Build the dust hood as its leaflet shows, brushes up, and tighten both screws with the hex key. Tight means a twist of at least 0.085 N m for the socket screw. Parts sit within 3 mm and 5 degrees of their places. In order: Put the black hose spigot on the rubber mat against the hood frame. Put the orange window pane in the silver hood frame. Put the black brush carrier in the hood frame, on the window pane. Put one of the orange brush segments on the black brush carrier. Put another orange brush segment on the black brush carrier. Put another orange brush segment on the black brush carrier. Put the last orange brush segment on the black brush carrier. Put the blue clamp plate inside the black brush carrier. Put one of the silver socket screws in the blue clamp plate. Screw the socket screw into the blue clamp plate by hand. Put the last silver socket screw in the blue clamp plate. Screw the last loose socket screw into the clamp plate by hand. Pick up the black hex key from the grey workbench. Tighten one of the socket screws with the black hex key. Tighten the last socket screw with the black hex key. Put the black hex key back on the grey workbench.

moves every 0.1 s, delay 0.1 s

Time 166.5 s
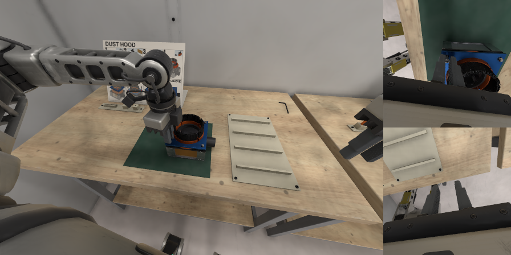C545 R587559286500600500599500483030e627523229 L483580316500600500533500594009e411523313 E517545

hold
hold
hold
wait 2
L500496499
L501491499
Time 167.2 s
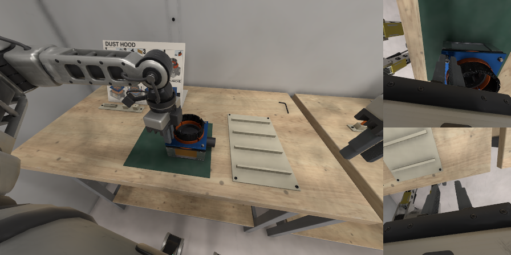C545 R587559286500600500599500483030e627524229 L483580316500600500533500594009e411523313 E517545

L501489500
L500489501
L500489500
L500490500
L500494500
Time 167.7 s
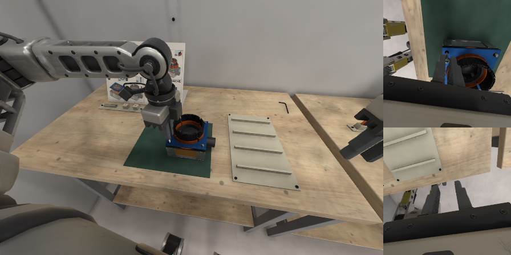C545 R587559286500600500599500483030e627523229 L483574316500600500533500594009e411520313 E517545

hold
hold
hold
L500502500
L499504501
L499505501
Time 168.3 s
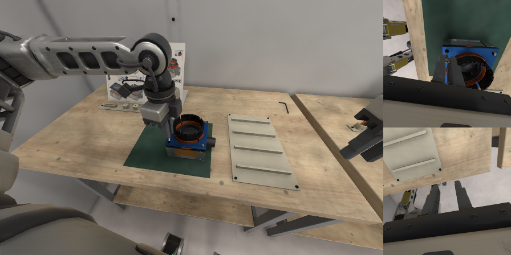C545 R587559286500600500599500483030e627524229 L483574316500600500533500594009e411521313 E517545

L500505501
L500506500
L500506500
L499505500
L499505500
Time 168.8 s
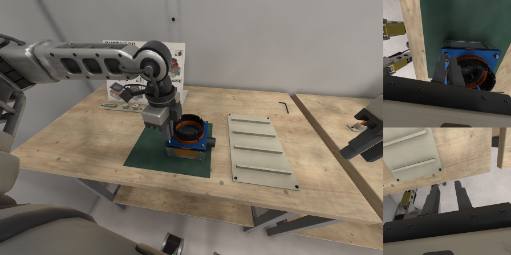C545 R587559286500600500599500483030e627524229 L483577316500600500533500594009e411522313 E517545

L500506500
L501506500
L500505500
L500505500
L500506499
